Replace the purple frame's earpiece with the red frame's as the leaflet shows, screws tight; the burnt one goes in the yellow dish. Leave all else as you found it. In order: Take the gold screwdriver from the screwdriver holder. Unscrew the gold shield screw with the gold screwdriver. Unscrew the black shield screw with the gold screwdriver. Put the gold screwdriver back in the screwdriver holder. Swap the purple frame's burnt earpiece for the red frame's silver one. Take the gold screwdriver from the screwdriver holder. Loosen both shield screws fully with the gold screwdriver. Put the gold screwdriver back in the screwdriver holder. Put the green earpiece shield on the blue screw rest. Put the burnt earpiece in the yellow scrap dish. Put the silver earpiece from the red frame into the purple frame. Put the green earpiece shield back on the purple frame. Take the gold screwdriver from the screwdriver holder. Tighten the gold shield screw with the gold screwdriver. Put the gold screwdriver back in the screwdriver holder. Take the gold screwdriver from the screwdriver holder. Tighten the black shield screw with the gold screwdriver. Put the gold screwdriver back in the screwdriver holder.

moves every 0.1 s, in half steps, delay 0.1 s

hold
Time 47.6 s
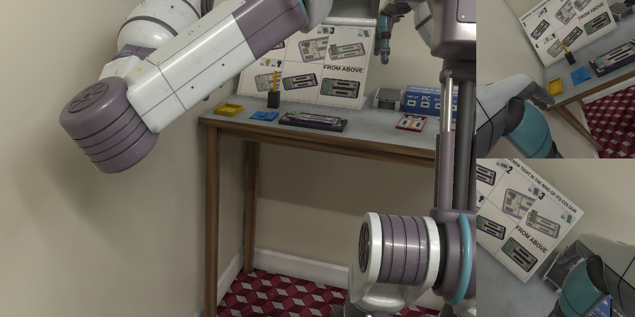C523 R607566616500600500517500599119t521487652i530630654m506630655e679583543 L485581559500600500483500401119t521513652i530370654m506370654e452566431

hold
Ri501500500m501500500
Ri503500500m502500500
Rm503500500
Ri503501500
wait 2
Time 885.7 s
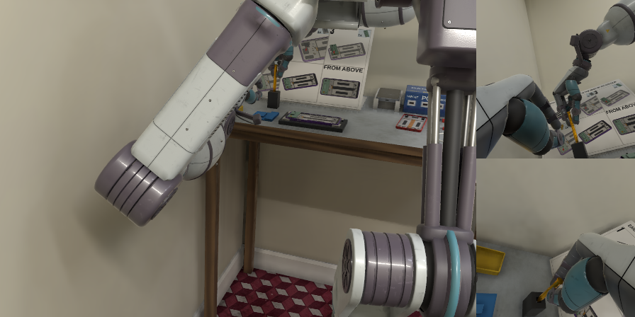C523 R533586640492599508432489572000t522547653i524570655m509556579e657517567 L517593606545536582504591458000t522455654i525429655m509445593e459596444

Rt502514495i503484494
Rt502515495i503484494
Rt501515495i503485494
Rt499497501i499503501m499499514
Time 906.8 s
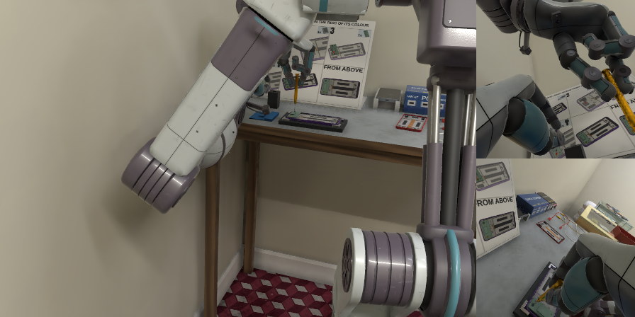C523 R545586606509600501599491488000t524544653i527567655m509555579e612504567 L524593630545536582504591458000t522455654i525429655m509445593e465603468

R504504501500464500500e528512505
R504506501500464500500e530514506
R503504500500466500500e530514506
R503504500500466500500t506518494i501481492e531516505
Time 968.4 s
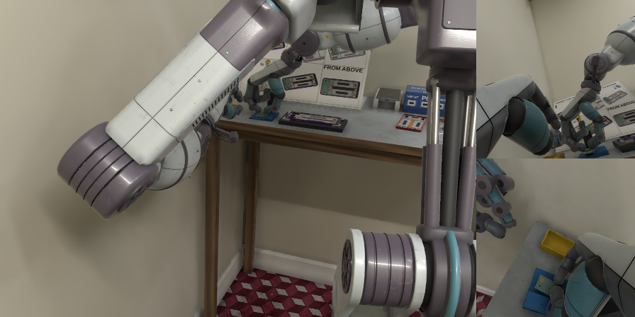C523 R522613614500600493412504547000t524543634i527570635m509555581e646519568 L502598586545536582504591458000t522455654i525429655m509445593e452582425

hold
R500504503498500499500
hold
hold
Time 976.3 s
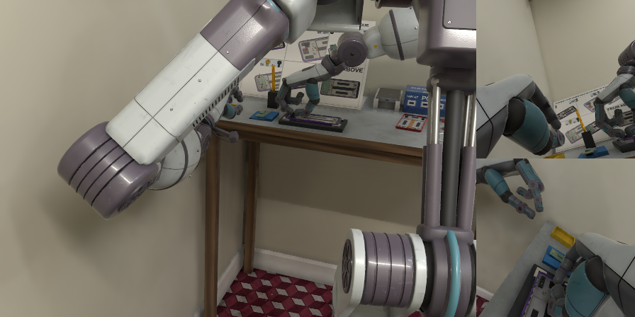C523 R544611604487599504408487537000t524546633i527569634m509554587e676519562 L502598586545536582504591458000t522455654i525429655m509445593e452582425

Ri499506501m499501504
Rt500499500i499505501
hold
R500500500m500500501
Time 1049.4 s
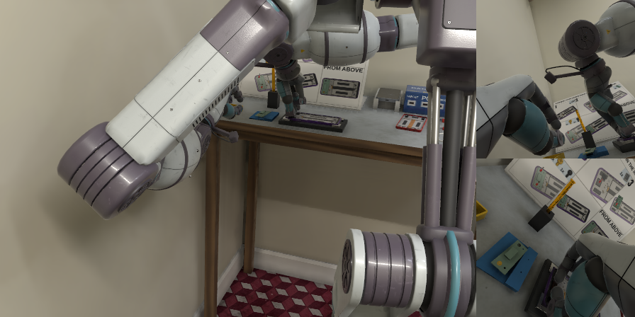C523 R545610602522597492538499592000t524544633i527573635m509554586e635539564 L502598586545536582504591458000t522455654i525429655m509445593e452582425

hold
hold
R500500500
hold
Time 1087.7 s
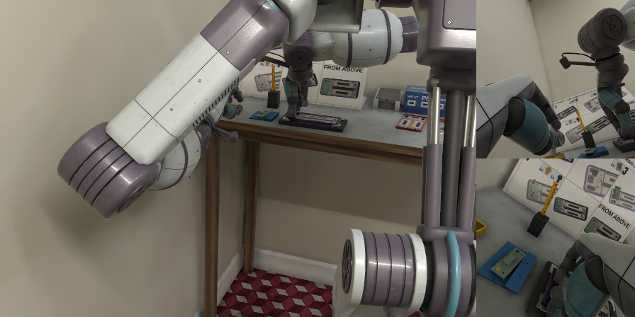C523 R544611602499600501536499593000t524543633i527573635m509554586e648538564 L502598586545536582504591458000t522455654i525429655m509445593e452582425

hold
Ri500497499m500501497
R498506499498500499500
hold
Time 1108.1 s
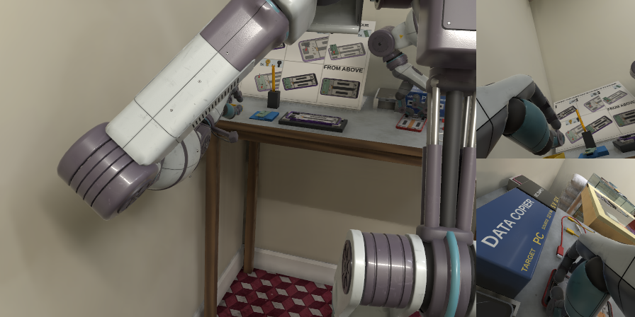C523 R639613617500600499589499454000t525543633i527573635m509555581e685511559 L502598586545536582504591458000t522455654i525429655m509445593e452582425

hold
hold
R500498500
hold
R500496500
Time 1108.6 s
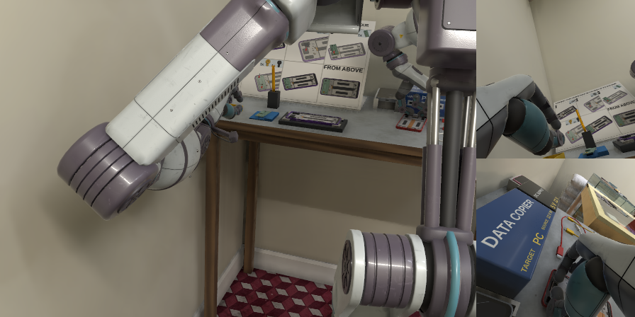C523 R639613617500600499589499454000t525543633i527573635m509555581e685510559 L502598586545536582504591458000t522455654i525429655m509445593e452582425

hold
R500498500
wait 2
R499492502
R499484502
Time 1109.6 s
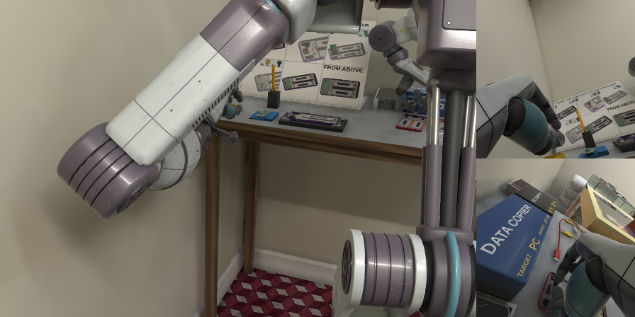C523 R639609617500600500589499454000t525543633i527573635m509555581e686508559 L502598586545536582504591458000t522455654i525429655m509445593e452582425

R474492492500488500500
R465490490500484500500
R461492493500480500500
R460492491499480502500
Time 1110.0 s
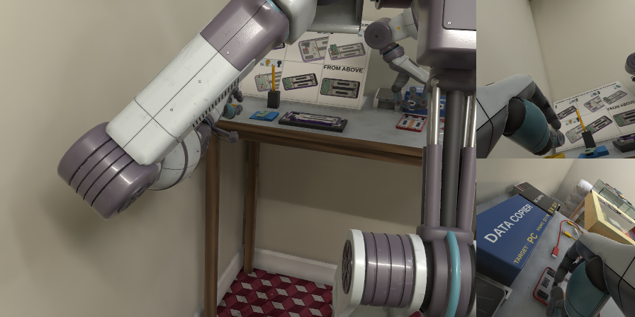C523 R634607616500600500593500462000t525543633i527573635m509555581e684505560 L502598586545536582504591458000t522455654i525429655m509445593e452582425

R462496491499480502500
R464496492502480501500
R461496493502480501500
R460496491500480503500
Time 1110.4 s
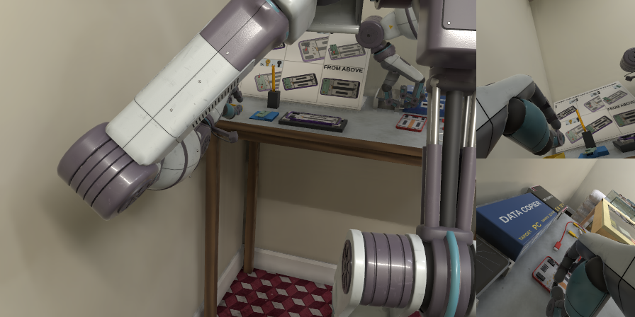C523 R625606614500600500598500479000t525543633i527573635m509555581e680503562 L502598586545536582504591458000t522455654i525429655m509445593e452582425

R459496493499478502500
R457496492499478502500
R454498492502476501500
R456498494502476501500
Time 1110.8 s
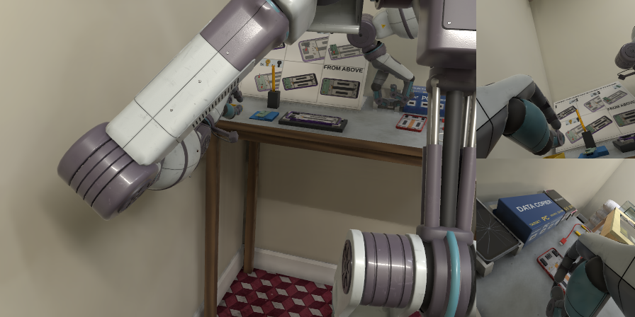C523 R617605612499600499600501493000t525543633i527573635m509555581e677502563 L502598586545536582504591458000t522455654i525429655m509445593e452582425

R456498494500474503500
R454496492500474503500
R454498492499474502500
R455498495500474500500
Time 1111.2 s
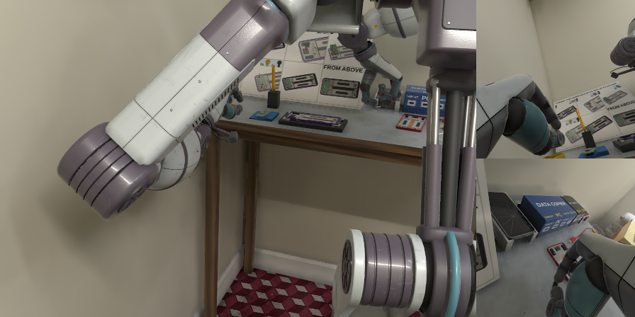C523 R607605611498600500599502512000t525543633i527573635m509555581e672501564 L502598586545536582504591458000t522455654i525429655m509445593e452582425

R453498494502474501500
R450498492500474503500
R450500492499474502500e472488505
R451500493499474502500
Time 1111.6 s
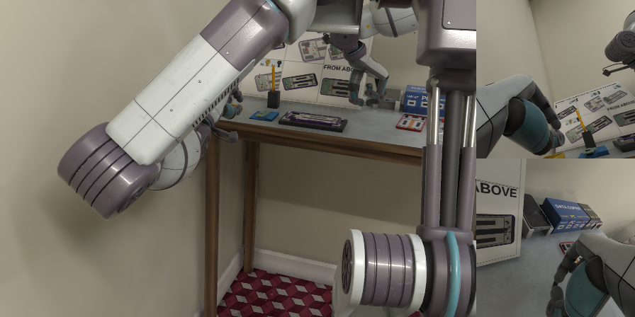C523 R596604610497600499595503531000t525543633i527573635m509555581e667500566 L502598586545536582504591458000t522455654i525429655m509445593e452582425

R451500493502474501500
R452506491500474500500
R450500492500474500500
R451498493502474501500
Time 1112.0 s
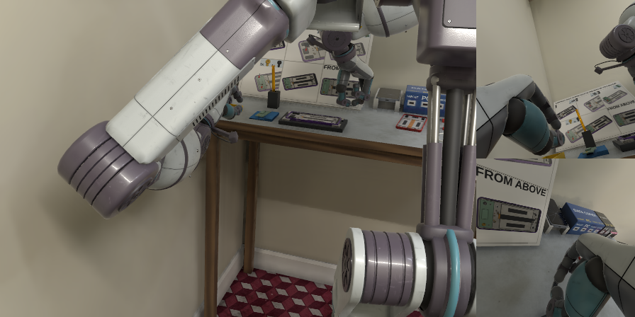C523 R586604608498600498587503549000t525543633i527573635m509555581e660498567 L502598586545536582504591458000t522455654i525429655m509445593e452582425

R450498492502474501500
R449500489499472502500
R446500487500472500500
R446500487502474501500
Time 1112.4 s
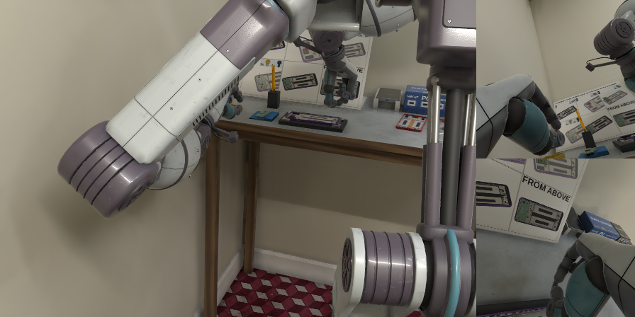C523 R573604606498600497573503568000t525543633i527573635m509555581e653497568 L502598586545536582504591458000t522455654i525429655m509445593e452582425

R446502487502474501500
R448502488502474501500
R450500487502476501500
R454500490502476501500e483514503
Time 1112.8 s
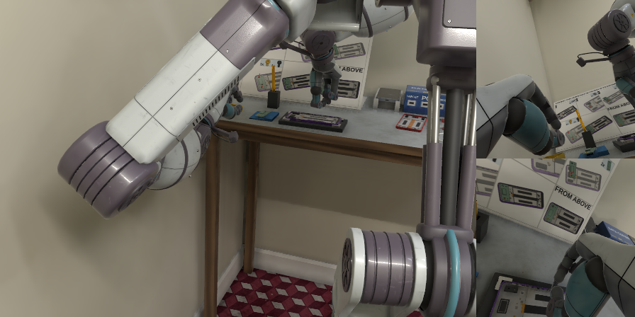C523 R563605603499600498561502579000t525543633i527573635m509555581e648496569 L502598586545536582504591458000t522455654i525429655m509445593e452582425

R457502492503478500500e495536504
R463506494501482498500e500548503
R466502496502484501500e503546500
R470502498502486501500
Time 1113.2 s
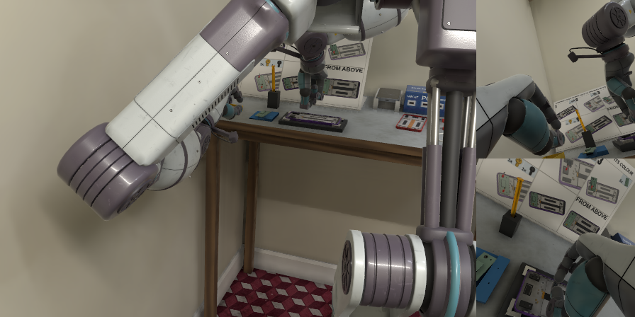C523 R554605601500600499547501588000t525543633i527573635m509555581e645502569 L502598586545536582504591458000t522455654i525429655m509445593e452582425

R474506499502488501500e493522500
R476508500502490501500e494528501
R480510501500494500500e496532499
R482510505503494500500e494530498
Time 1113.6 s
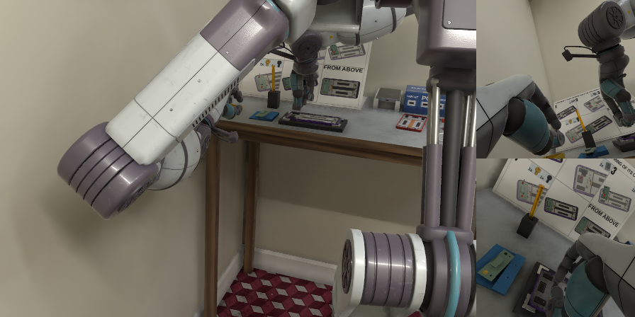C523 R548606601500600499539501592000t525543633i527573635m509555581e644508569 L502598586545536582504591458000t522455654i525429655m509445593e452582425

R487512505e497532498
R491514506e500532497
R497508505500498500500
R499502502
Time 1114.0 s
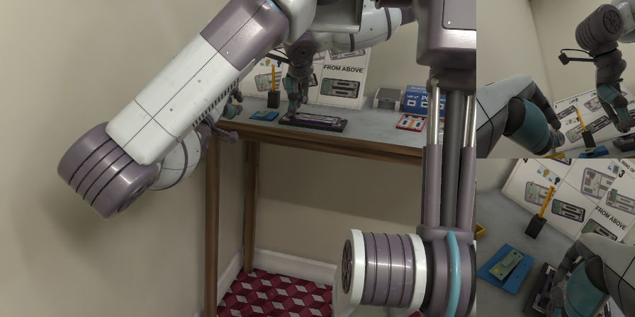C523 R545608602500600500536500593000t525543633i527573635m509555581e643515569 L502598586545536582504591458000t522455654i525429655m509445593e452582425

hold
hold
R500502500e503514500
Re507526497
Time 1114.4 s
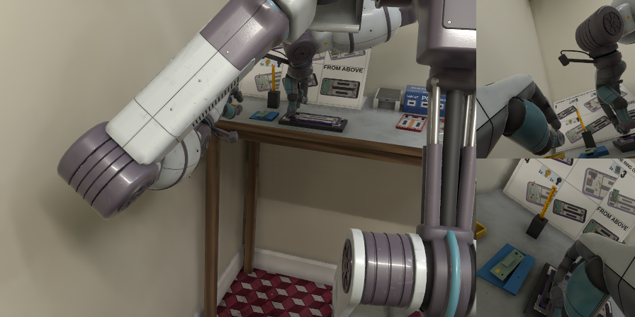C523 R544609602500600500535499594000t525543633i527573635m509555581e643515569 L502598586545536582504591458000t522455654i525429655m509445593e452582425

R498504499e506530495
R497502500e505526496
R500504500
R501506498
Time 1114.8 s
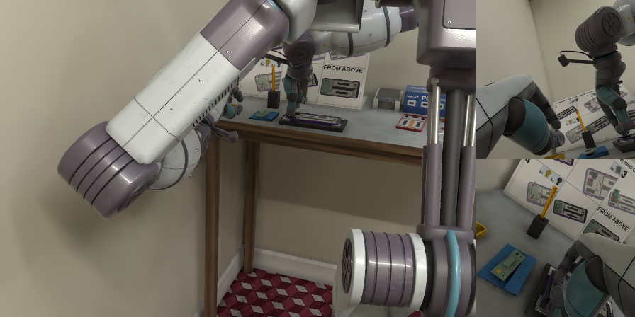C523 R544609602500600500535500594000t525543633i527573635m509555581e644521568 L502598586545536582504591458000t522455654i525429655m509445593e452582425

hold
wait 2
R502502501
hold
R501502498
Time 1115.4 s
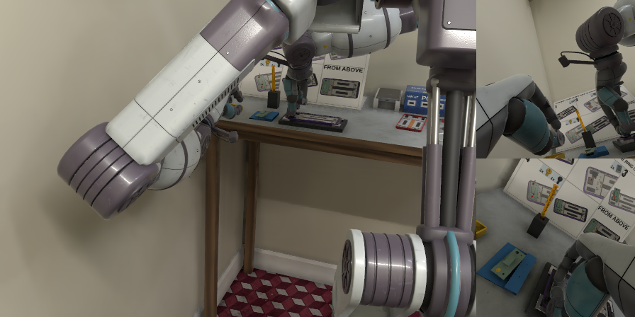C523 R544610602500600500535500594000t525543633i527573635m509555581e645521568 L502598586545536582504591458000t522455654i525429655m509445593e452582425

hold
hold
hold
R502502501
hold
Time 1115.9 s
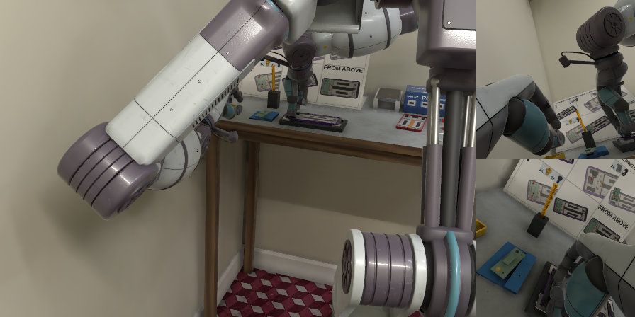C523 R544610602500600500535500594000t525543633i527573635m509555581e645522568 L502598586545536582504591458000t522455654i525429655m509445593e452582425

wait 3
R500502500
hold
R500504500
hold
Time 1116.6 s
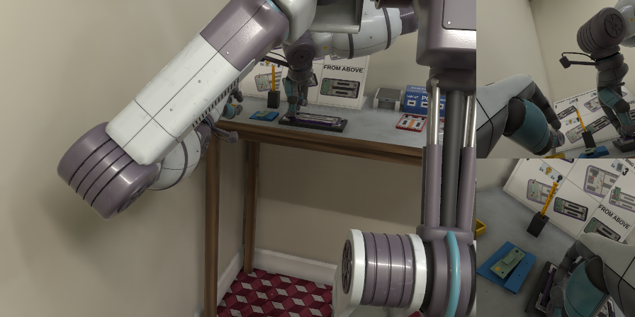C523 R545611602500600500535500594000t525543633i527573635m509555581e645522568 L502598586545536582504591458000t522455654i525429655m509445593e452582425

R500502500
hold
hold
R500504500
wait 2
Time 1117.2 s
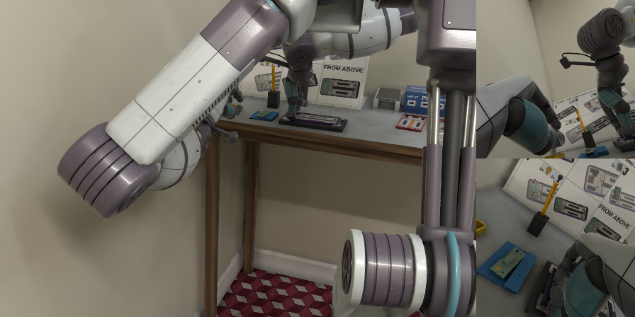C523 R545611602500600501535499594000t525543633i527573635m509555581e645522568 L502598586545536582504591458000t522455654i525429655m509445593e452582425

Rt501502499i500499499
Rt499500500i500499500
R500502500t500499500i500501500
hold
hold
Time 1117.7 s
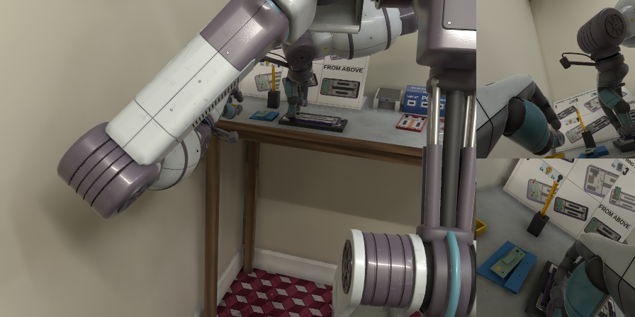C523 R545611602500600501535499594001t524543633i527573635m509555581e645522568 L502598586545536582504591458000t522455654i525429655m509445593e452582425

hold
hold
R500500500
R500498500t500499501i500501501
R499496502t500498501
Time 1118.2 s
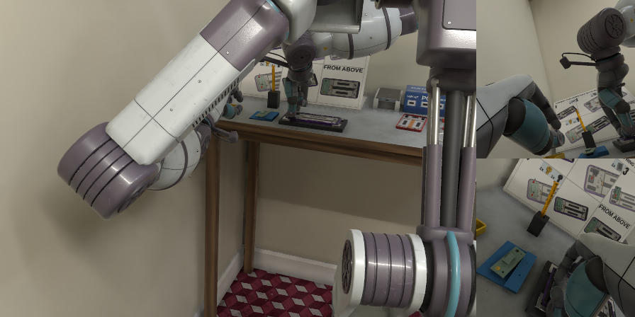C523 R545611602500600500535500594001t525543633i527573635m509555581e645522568 L502598586545536582504591458000t522455654i525429655m509445593e452582425

R499494502t500499500
R498490499m500499504
R500486500m500499507
R502482501i499500500m500500507
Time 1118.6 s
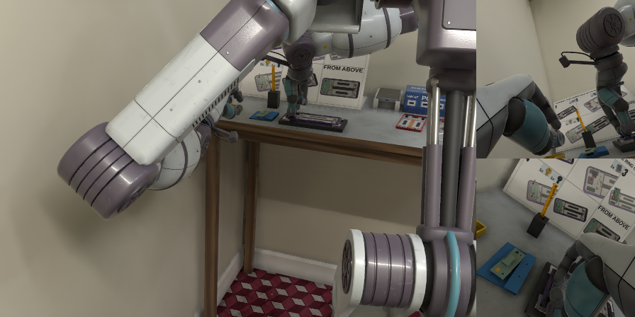C523 R544609602500600500535500594002t524542633i527574635m509555582e645521568 L502598586545536582504591458000t522455654i525429655m509445593e452582425

R502478501m500500507
R501472498
R500472500
R500474500m500500502
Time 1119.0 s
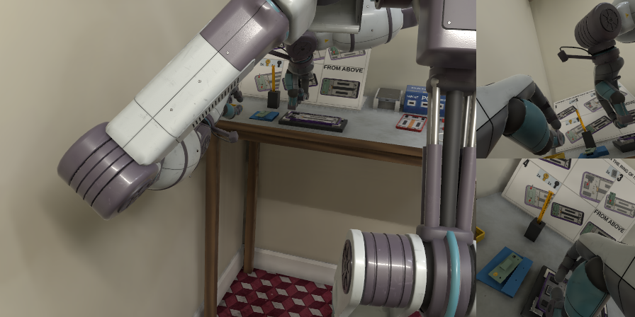C523 R545605602500600500535500594002t524542633i527574635m509554591e646518568 L502598586545536582504591458000t522455654i525429655m509445593e452582425

R500482500
hold
hold
hold
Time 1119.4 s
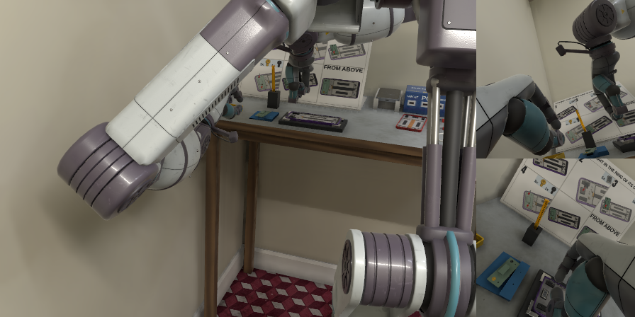C523 R545601602500600500535500594002t524542633i527574635m509554593e646516569 L502598586545536582504591458000t522455654i525429655m509445593e452582425

R497500500500494500500
R493498503500486500500
R491498503500482500500
R491500503500482500500
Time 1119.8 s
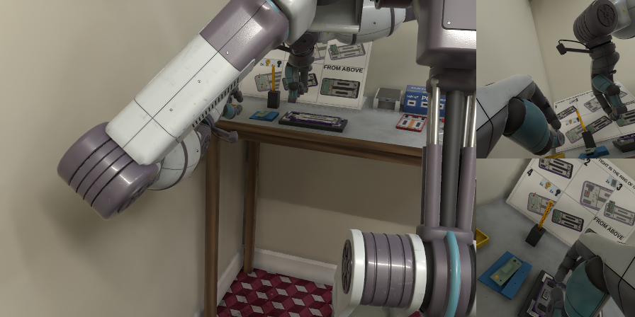C523 R544601603500600500529500596002t524542633i527574635m509554593e647515569 L502598586545536582504591458000t522455654i525429655m509445593e452582425

R489500505500480500500
R490500508500478500500
R488502506500478503500
R488502504500478503500
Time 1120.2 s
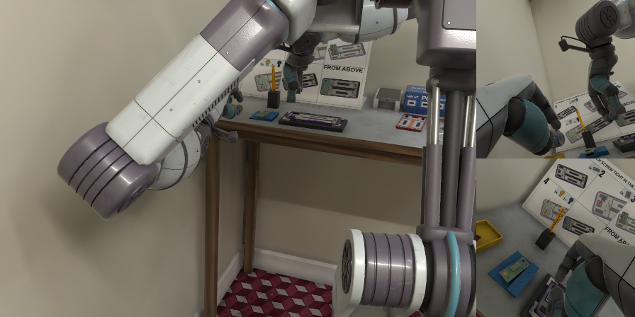C523 R541601604501600501514499599002t524542633i527574635m509554593e648513569 L502598586545536582504591458000t522455654i525429655m509445593e452582425

R488502504500478500500
R488502506500476500500
R488502506499474502500
R488502506499474502500
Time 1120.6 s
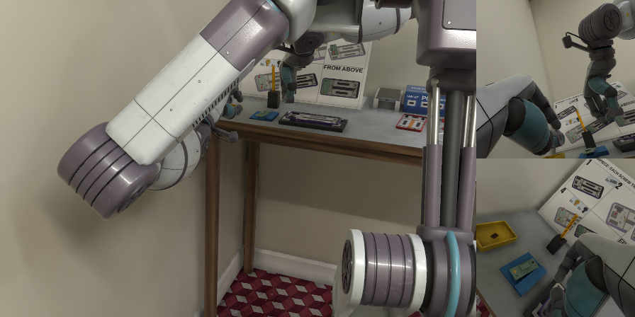C523 R539601605501600500496500600002t524542633i527574635m509554593e649512569 L502598586545536582504591458000t522455654i525429655m509445593e452582425

R487502508500476503500
R485502507500476503500
R485502507499474502500
R485504507500472500500
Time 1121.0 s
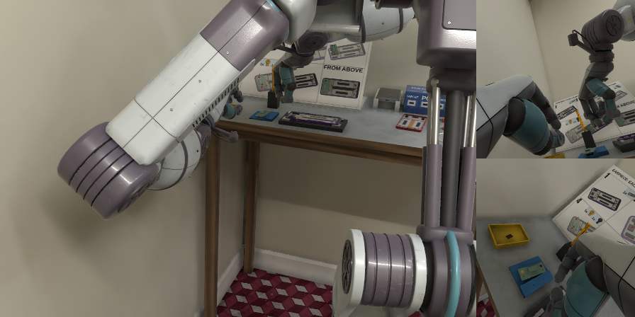C523 R536602606500600500478500597002t524542633i527574635m509554593e652511569 L502598586545536582504591458000t522455654i525429655m509445593e452582425

R486504510500474500500
R486504510499474502500
R485504507500474503500
R487506505500474503500
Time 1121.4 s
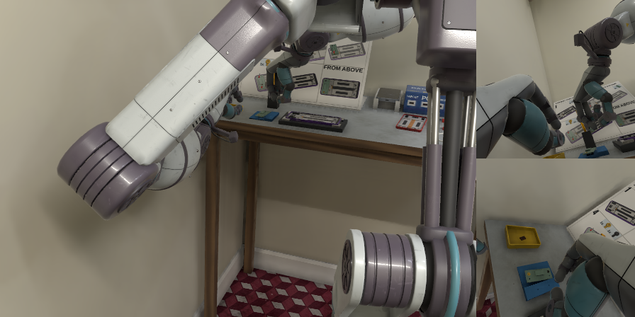C523 R532603608500600500458500591002t524542633i527574635m509554593e652510569 L502598586545536582504591458000t522455654i525429655m509445593e452582425

R485506507499474502500
R487504508499474502500
R485504507499476502500
R487504508500476500500
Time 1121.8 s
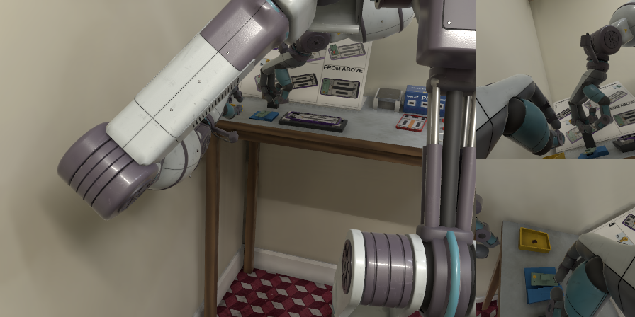C523 R529604609500600500441500581002t524542633i527574635m509554593e652509569 L502598586545536582504591458000t522455654i525429655m509445593e452582425

R485506507500474500500
R484508509500474503500
R484510509500476503500
R486512510500476500500
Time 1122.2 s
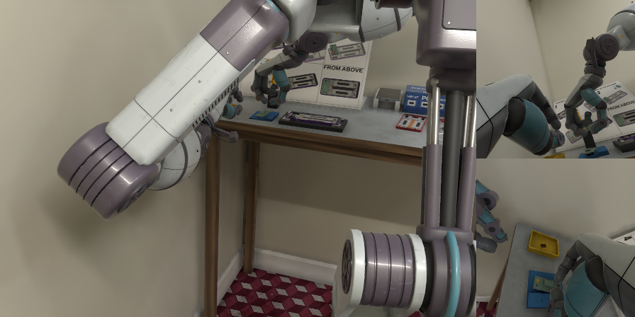C523 R526605611499600500427499568002t524542633i527574635m509554593e650508569 L502598586545536582504591458000t522455654i525429655m509445593e452582425

R486512510500476500500
R487512508499478502500
R491514506499482502500
R494512505500486500500
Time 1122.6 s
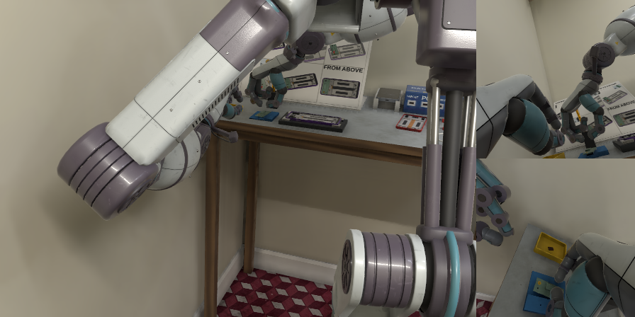C523 R523608613499600500416500555002t524542633i527574635m509554593e647508569 L502598586545536582504591458000t522455654i525429655m509445593e452582425

R496510502500490500500
R497508500500492500500
R500508500500494500500
R500506500
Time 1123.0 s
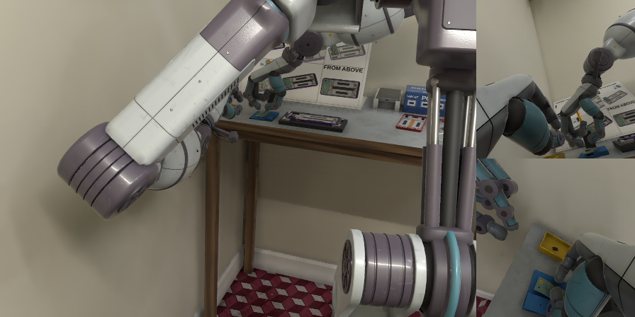C523 R522610613500600500413500548002t524542633i527574635m509554593e645509569 L502598586545536582504591458000t522455654i525429655m509445593e452582425

hold
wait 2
R500502500
R500504500t500502499i500498499m500500498
R500504500t500501500i500499500m499500500
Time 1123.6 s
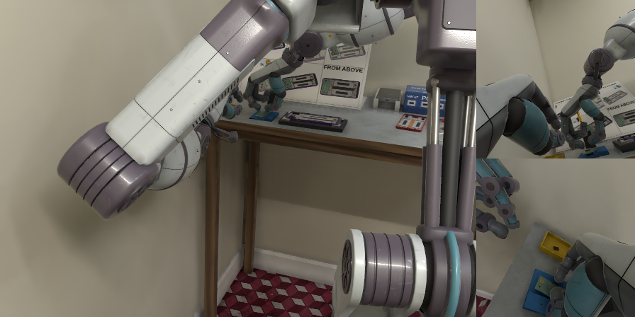C523 R522611613500600500412500548002t524542633i527574635m509554593e645510569 L502598586545536582504591458000t522455654i525429655m509445593e452582425

R500504500
R501504498t500502499i500498499m500500498
Rt500503499i501497499m500499496
R498502499t500499500i500500501m500500501
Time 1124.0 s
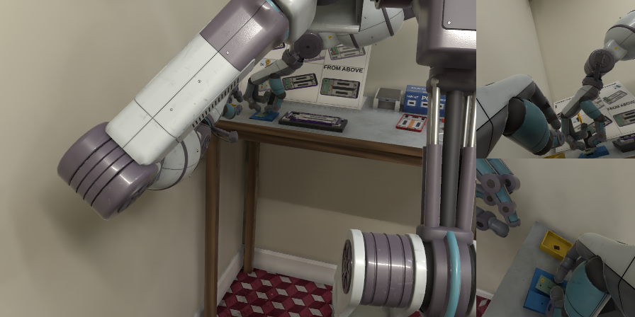C523 R522612613500600500412500548000t525543633i527573635m508554592e645510569 L502598586545536582504591458000t522455654i525429655m509445593e452582425

Rt500501500i500499500m500500501
R500502500t499499501i499502501m500501503
Rt500500501
hold
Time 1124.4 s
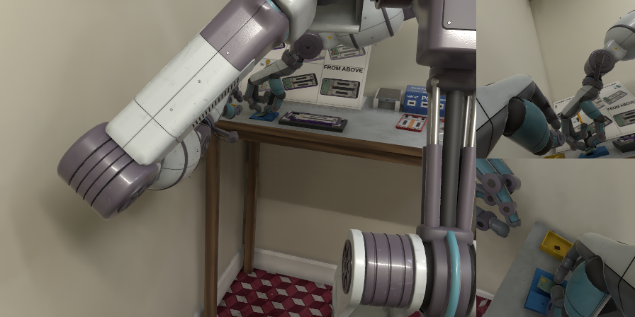C523 R522612613499600500412500548000t524544633i527572635m508554592e645510569 L502598586545536582504591458000t522455654i525429655m509445593e452582425

hold
R500500500
R497498500
Ri500502501
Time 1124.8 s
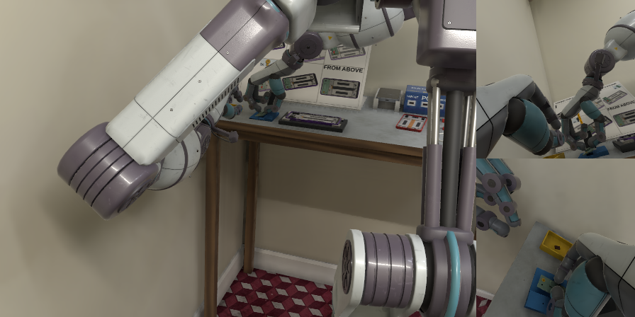C523 R522612613499600500412500548000t524544633i527572635m508554593e645510569 L502598586545536582504591458000t522455654i525429655m509445593e452582425

R497498500i500501500
R499496502i500499500
Ri500499500e506514499
R497500500
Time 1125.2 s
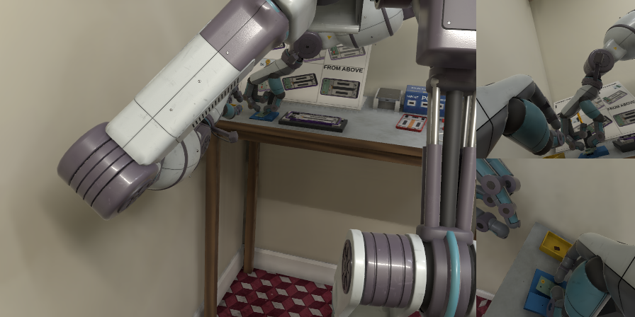C523 R522611613500600500412500548000t524544633i527573636m508554593e644510569 L502598586545536582504591458000t522455654i525429655m509445593e452582425

hold
hold
hold
R502500501500498503500
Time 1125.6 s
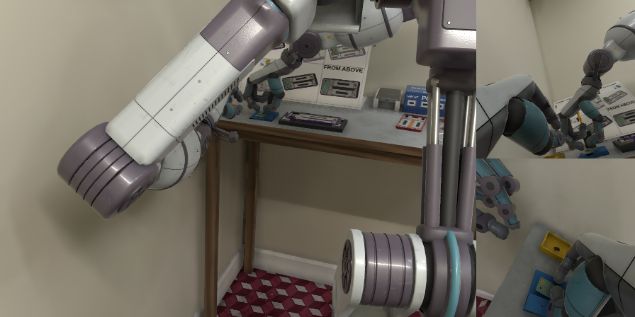C523 R521611613500600500412500548000t524544633i527573636m508554593e645512569 L502598586545536582504591458000t522455654i525429655m509445593e452582425

R503502502
R503504502500500503500
R503504502
R502502501500500503500
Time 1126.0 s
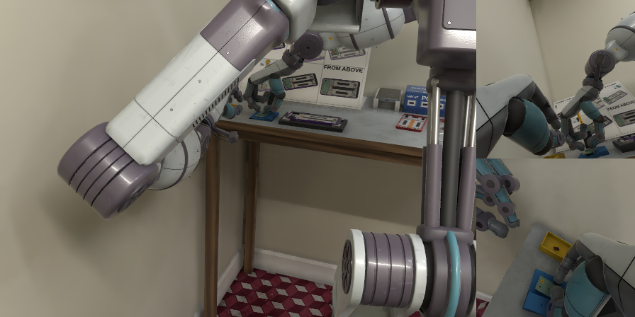C523 R522612614498600500412498547000t524544633i527573636m508554593e646513569 L502598586545536582504591458000t522455654i525429655m509445593e452582425

hold
hold
hold
R500502500
